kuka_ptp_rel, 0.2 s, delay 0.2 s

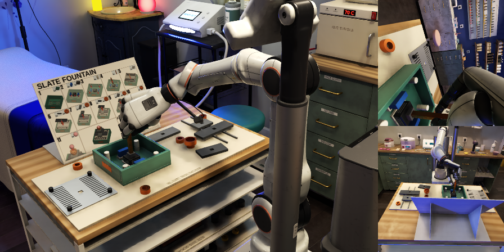R joints 10 -7 118 48 61 -164, 614 72 129, 69 2 -72, 3 100 6, 2, tips 21 49 176, 23 80 178, 9 64 89, -14 61 79, -31 59 72. Torso joints 350. Base. Camera -448 727 740, 68 -59 -43, -67 -74 -5

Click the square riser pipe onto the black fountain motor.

GRIP(12.2)
SET_thumb({thumb_x -0.1, thumb_y -4.9, thumb_z 0.2})
SET_index({index_x -1.1, index_y 6.9, index_z -0.1})
SET_middle({middle_x 0.1, middle_y 0.6, middle_z 3.1})
SET_ring({ring_x 0.1, ring_y -0.6, ring_z 1.8})
SET_little({little_x -1.1, little_y -1.0, little_z 1.5})
